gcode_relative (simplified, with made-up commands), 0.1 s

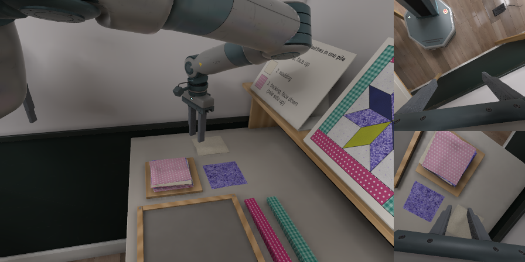R 586 -317 96, -1 1 -100, 73 69 0, 44. L 443 276 193, 0 0 -100, 0 100 0, 128. Base. Camera -222 -438 598, 85 13 -51, 15 -99 1

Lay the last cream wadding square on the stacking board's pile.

T1 G91 G1 X6.6 Y-6.7 Z-5.5 A-0.2 B0.0 C-2.9 S44.1
